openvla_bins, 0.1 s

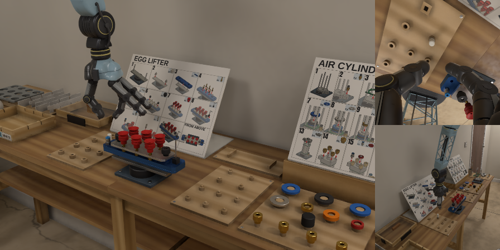R -255 -42 1379, 6 93 35, 98 1 -19, 26, tips 0 -26 176, 30 125 157, 0 24 178, -30 125 157. Base. Camera 1381, -1 -93 -36

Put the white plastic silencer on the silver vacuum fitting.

128 130 133 128 116 124 44 128 128 128 128 128 128 128 128 128 128 128 128 128 128 128
